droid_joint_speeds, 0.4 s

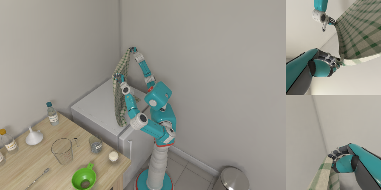R joints 41 95 27 83 17 -83 92, 186 -565 468, 71 -65 -28, -59 -76 27, 0, tips 11 28 80, 14 38 82, 3 39 82, -8 35 81, -18 36 72. L joints 129 0 -79 77 65 -14 -20, 326 -211 468, 80 -60 -4, 57 77 -30, 0, tips 10 -29 81, 13 -38 83, 3 -34 82, -9 -32 80, -18 -33 72. Torso joints 357. Camera 400 939 1322, -17 -73 -66, -98 18 5

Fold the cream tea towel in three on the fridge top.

[-0.40, 0.93, 0.24, -0.75, 0.82, -0.02, -0.15, 1.00, 0.000, 0.000, 0.000, 0.000, 0.000, 0.000, 0.000, 0.000, 0.000, 0.000, 0.000, 0.000, 0.000, 0.000, 0.000, 0.20, 0.05, 0.35, -0.01, -0.17, -0.12, 0.17, 1.00, 0.000, 0.000, 0.000, 0.000, 0.000, 0.000, 0.000, 0.000, 0.000, 0.000, 0.000, 0.000, 0.000, 0.000, 0.000, 0.001]
